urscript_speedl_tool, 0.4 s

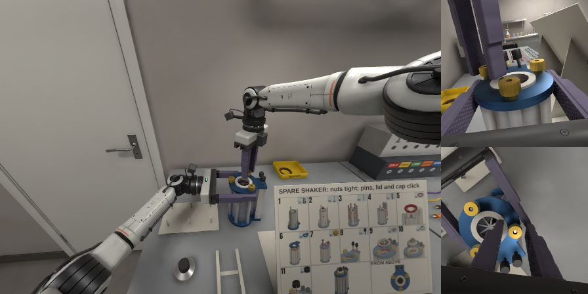R 100 339 432, 0 100 0, 65 0 76, 35. L 103 373 396, 100 0 0, 0 0 -100, 100. Base. Camera 537, 0 48 88, 100 0 0

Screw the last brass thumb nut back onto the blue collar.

speedl(in_tool([0.000, 0.000, -0.002, 0.01, 0.01, -2.09]), a=5) # right
rq_move(197) # right
speedl(in_tool([0.000, 0.000, 0.000, 0.00, 0.00, 0.00]), a=5) # left
rq_move(75) # left
set_base([0.000, 0.000, 0.000])
